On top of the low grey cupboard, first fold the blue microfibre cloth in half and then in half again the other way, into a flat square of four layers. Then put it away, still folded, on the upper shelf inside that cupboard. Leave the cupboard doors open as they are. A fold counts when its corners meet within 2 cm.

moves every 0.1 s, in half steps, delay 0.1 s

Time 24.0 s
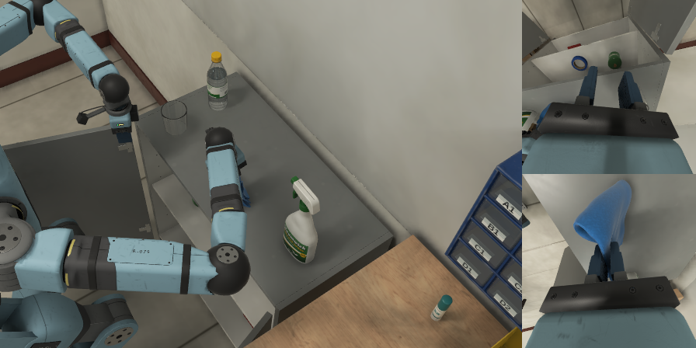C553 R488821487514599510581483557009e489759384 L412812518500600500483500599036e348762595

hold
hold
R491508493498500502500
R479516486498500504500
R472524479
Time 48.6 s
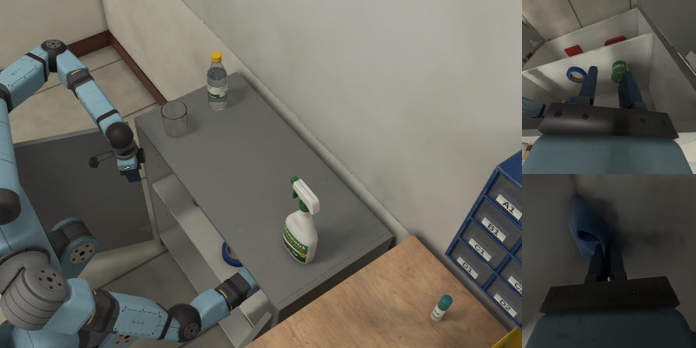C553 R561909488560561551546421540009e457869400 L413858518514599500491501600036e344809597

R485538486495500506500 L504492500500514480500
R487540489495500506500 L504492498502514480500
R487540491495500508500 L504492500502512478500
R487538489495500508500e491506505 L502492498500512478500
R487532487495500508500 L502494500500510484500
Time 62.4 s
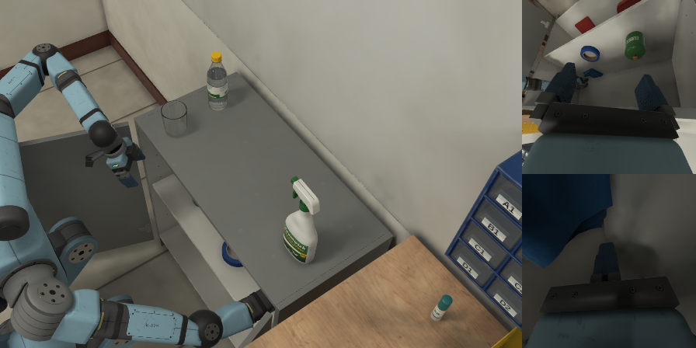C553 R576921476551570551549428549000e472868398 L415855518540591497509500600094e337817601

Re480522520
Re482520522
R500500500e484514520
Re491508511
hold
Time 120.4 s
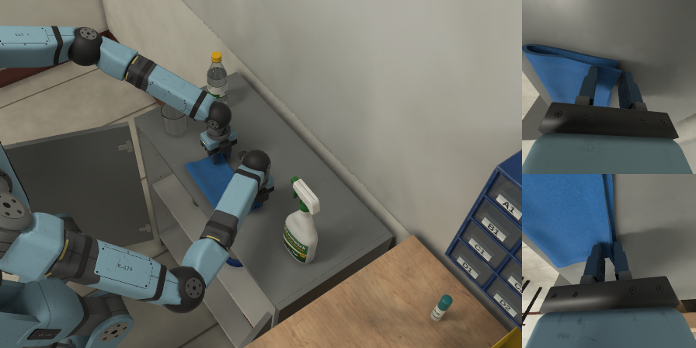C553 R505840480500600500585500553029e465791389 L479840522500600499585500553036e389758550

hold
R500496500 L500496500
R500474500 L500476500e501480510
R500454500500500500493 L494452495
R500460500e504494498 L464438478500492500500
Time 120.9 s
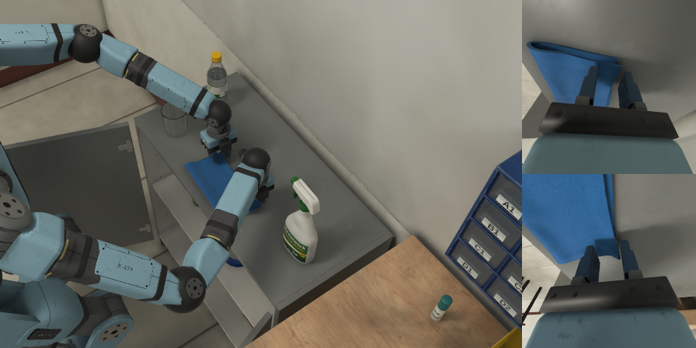C553 R506836480500600500585500553036e465790389 L479836522500600500585500553036e389757551

R496474504500494500500 L430436457500482500500
R480482520500470500500 L408436453500472500500e461462572
R466482537500442500500 L398434454498462500500e459462568
R453480551500426500500 L391436461498452502500e455468564
R446480557500422500500 L387438468500444502500e454470560
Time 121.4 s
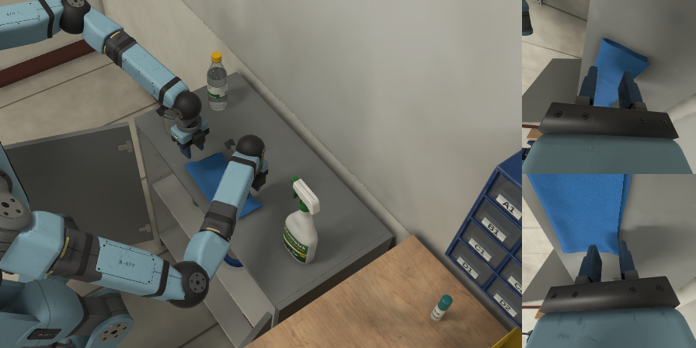C553 R500829486500600500565500576029e467787390 L457818511501600500569499572036e381746568

R441486562500422500500 L381446488500438502500
R437494568498420500500 L378452510498430502500
R432502572492422499500 L376462530498424502500
R430510575484424498500e489484585 L383468542498424502500e409490565
R428520575478428496500e480484600 L405476541498436504500
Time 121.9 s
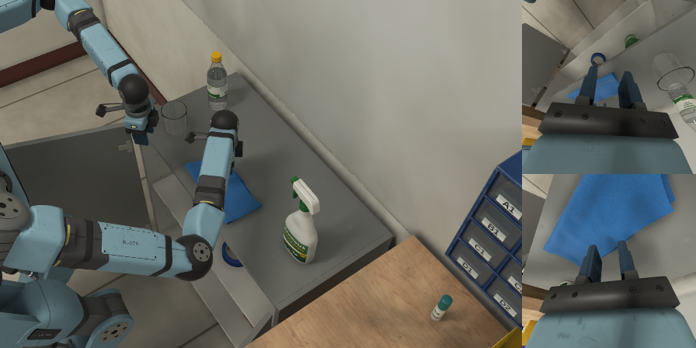C553 R483827504501600496496504600029e469783404 L424805513502600500512500599036e363741586

R430526571475434493500e474482602 L433486531500452504500
R446524559479446494500e473484588 L466494517500474502500
R460518542484462494500 L489500505
R480512522492482497500
R493504507498494500500
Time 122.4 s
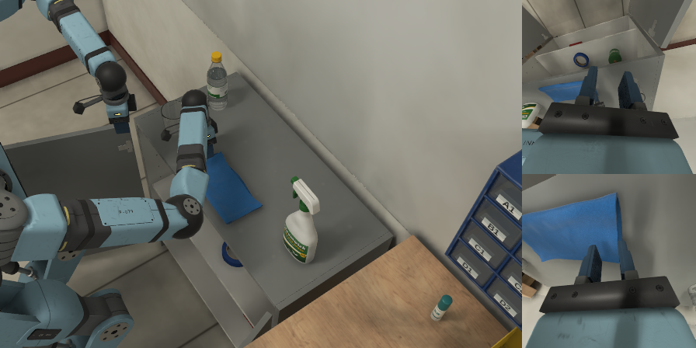C553 R468833520513597480449524583029e462779428 L412802518501600499483501599036e349740595

hold
hold
R500526500500500500500
R498552500
R498550500
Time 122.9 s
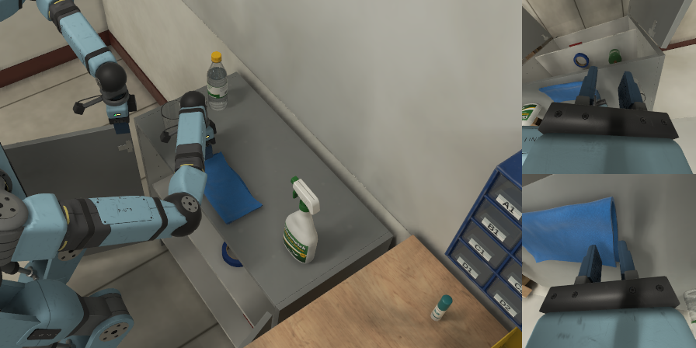C553 R467839520513597479448524582029e460780431 L412802518500600500483501599036e349740595

R500532500500498500491
R502516498
R503512494500500500490
R505512490500500500490 L502502502
R507510487500500500491
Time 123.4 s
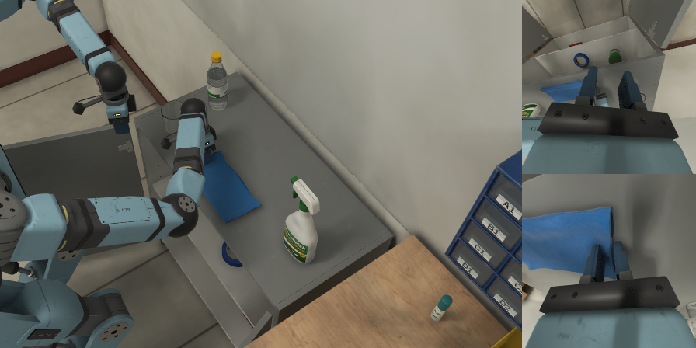C553 R468842520513597480448524582014e459781431 L412802518501600500483501599036e349740595

R507508487498500500493
R507506489498500500495
R505504492
R502502496
R502500498
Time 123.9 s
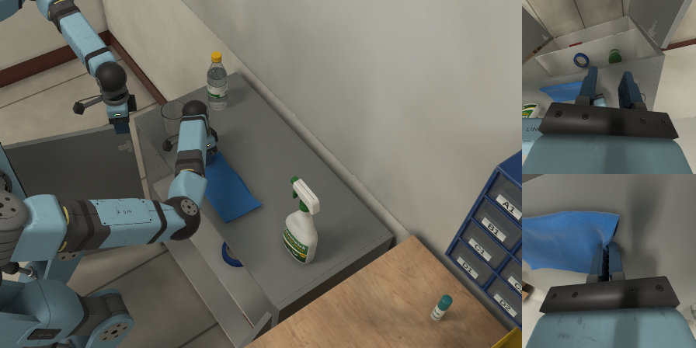C553 R469842518513597480448524582006e461781429 L412802518500600499483501599036e349740595

R502494496
R503472492500502500490e507498489
R505452490502502502500
R507448487508500505500
R512456485509500507500
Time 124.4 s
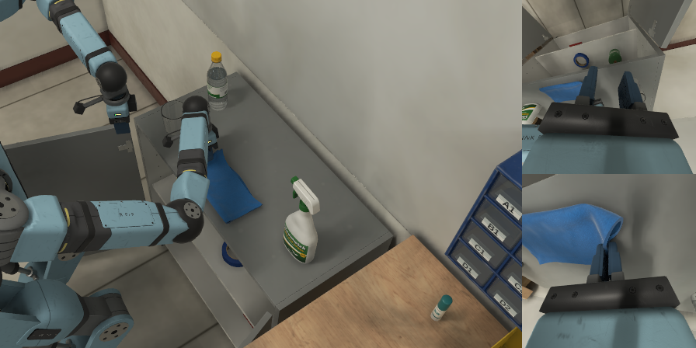C553 R470833516512598482448521583005e464779425 L412802518500600499483501599036e349740595

R507474491508500505500
R502492496
hold
hold
hold
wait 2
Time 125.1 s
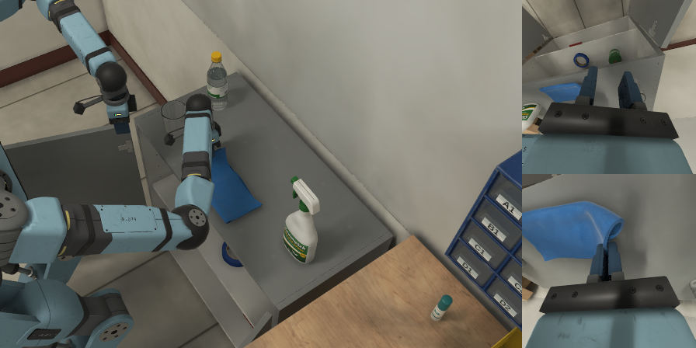C553 R471830515510598485447517583005e466778421 L412802518500600499483501599036e349740595

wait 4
R510484485504500502500
R524466464509500507500
R538460444517500512500e528500418
R545464428521500514500e527504396
R548476420526500517500e522506384
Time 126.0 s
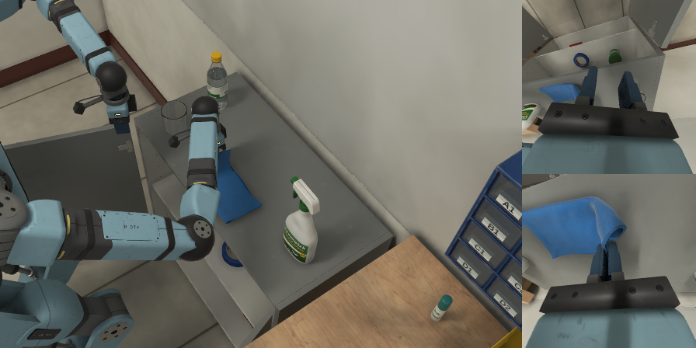C553 R477823506504600494447507584005e471778405 L412802518500600499483501599036e349740595

R550488421528500519500e512508383
R548510424528500519500
R545528430526500517500
R538542440523500514500
R533548449519500512500
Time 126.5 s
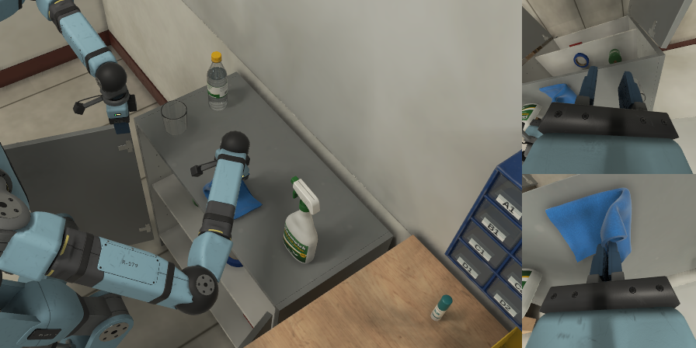C553 R489824487489598517447480583005e472780381 L412802518500600499483501599036e349740595

R526552460515500510500
R521550468511500507500
R514540477508500505500
R507526487
R503512494502500500500
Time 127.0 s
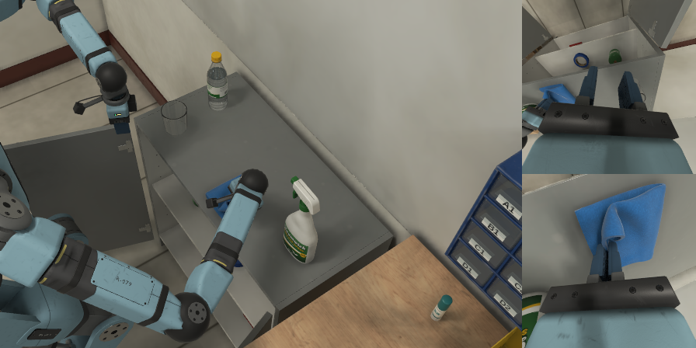C553 R496837476481594530450465579005e468784369 L412802518500600499483501599036e349740595

R500504498
hold
hold
R502500496
R505500492
R507502491
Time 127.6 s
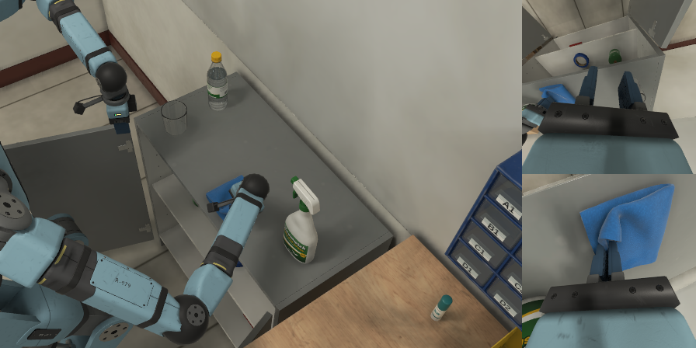C553 R496838475481593530450464579005e468784369 L412802518500600499483501599036e349740595

R505502492500500500524
R502502496
hold
hold
hold
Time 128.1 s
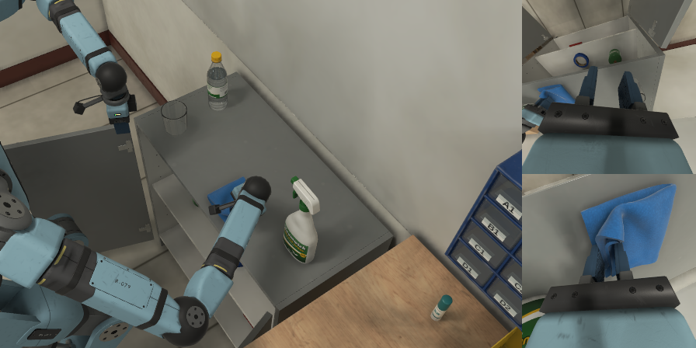C553 R497838474481594530450465579029e468784368 L412802518500600499483501599036e349740595

hold
R500498498
R503492494
R507484491
R509464487492500495500
R507446489485506492500
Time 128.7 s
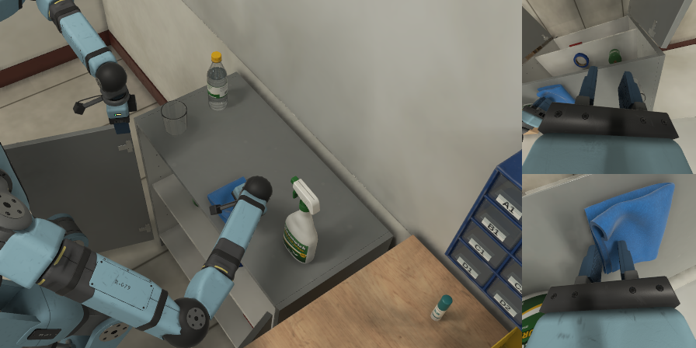C553 R498836472482594529450465579029e468783367 L412802518500600499483501599036e349740595

R498442504488530495500e508488499
R486452517494556499472e496506500
R482468522498570500500
R481480524500574500500
R481490526502574500500
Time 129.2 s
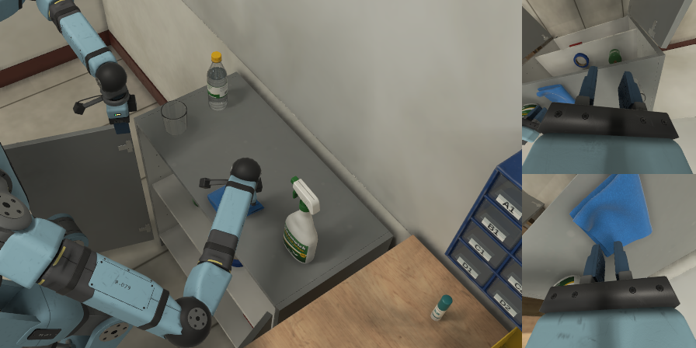C553 R495823475498596527494473596000e469782367 L412802518500600499483501599036e349740595

R483494526504576498500
R486498523509576493500e477534514
R488502521515572489500e469542511
R490508521522570486500
R492510519524568482500
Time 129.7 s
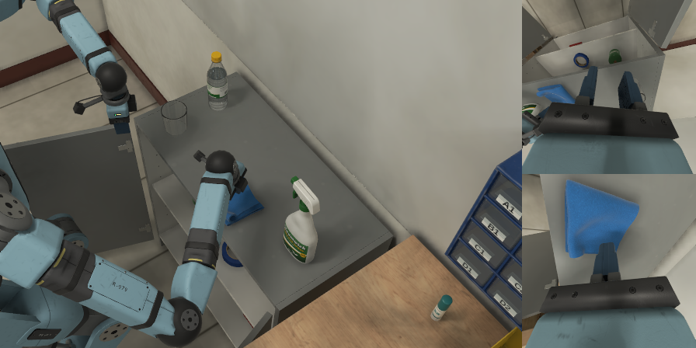C553 R492823481522593530550463578000e464789369 L412802518500600499483501599036e349740595

R495510514520554484500
R497510512517540488500
R499508506509522493500
R498502502502506496500
hold
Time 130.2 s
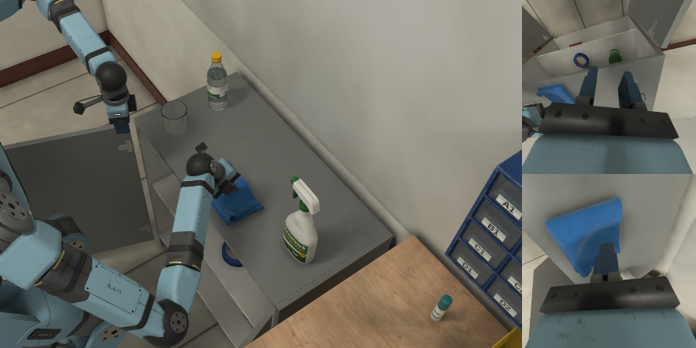C553 R491825484543585530570447549000e456798372 L412802518500600499483501599036e349740595

R500500498500500500500
R504502498500500502500
R519504496493500511500
R535508489484500522500
R548514487477500530500
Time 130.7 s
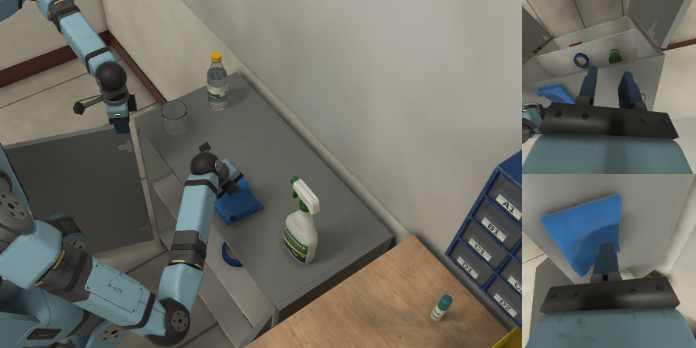C553 R493825483538588527572453550000e457797372 L412802518500600500483501599036e349740595

R552520487474500536500e524480543
R550524487476500538500e519482548
R543526488476502536500e517482552
R533532491479504528500
R523536494486506521500
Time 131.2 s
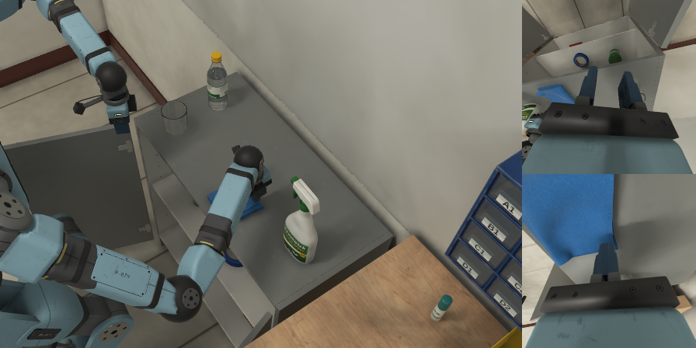C553 R507833480505600504583494556000e464791387 L412802518500600500483501599036e349740595

R512534497493504511500
R504530498
R500524500
R498518500
R498510500500500500500
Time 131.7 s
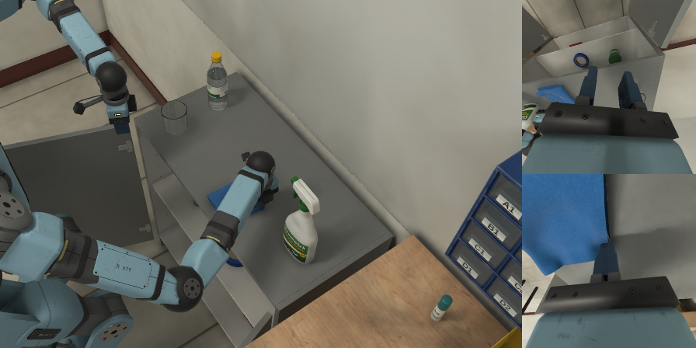C553 R509840479500600500584500554000e464791390 L412802518500600500483501599036e349740595

R500504500
R498488500
R496470500
R486454499
R470446497500500500540e502500484
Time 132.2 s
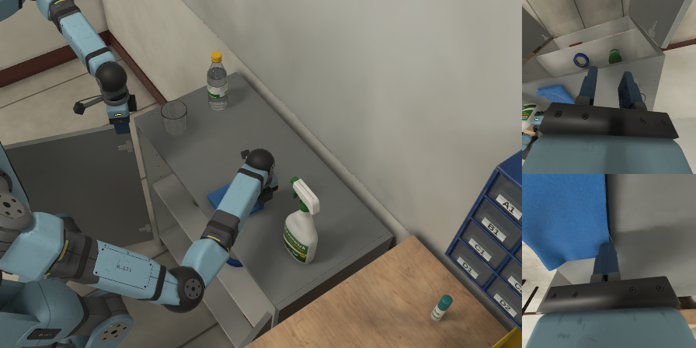C553 R508836479500600500584500554000e464791389 L412802518500600499483501599036e349740595

R449454491500500500540e494508475
R431470485500500500540e487514469
R422486480500500498540e482520462
R422498480502500496500e478522460 L500500500
R432508481502500496500e480520464
